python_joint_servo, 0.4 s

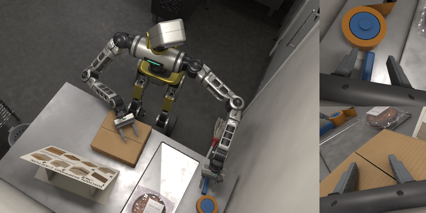R joints 49 27 -57 111 -144 49 23, 506 43 114, 59 68 -43, 75 -66 0, 62. L joints 80 71 -84 72 -98 45 11, 588 521 85, 65 6 -76, 11 -99 2, 58. Torso joints 409. Base. Camera 957 289 1562, -43 -11 -90, -38 92 7
right.servo_j([0.851, 0.478, -1.001, 1.942, -2.510, 0.861, 0.401])
right.gripper.move(0.062)
left.servo_j([1.404, 1.235, -1.473, 1.261, -1.709, 0.792, 0.184])
left.gripper.move(0.058)
torso.move(0.409)
base.move(0.000, 0.000, 0.000)

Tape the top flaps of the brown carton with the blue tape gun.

right.servo_j([0.852, 0.477, -1.005, 1.934, -2.505, 0.863, 0.398])
left.servo_j([1.297, 1.191, -1.501, 1.216, -1.745, 0.658, 0.234])
left.gripper.move(0.045)
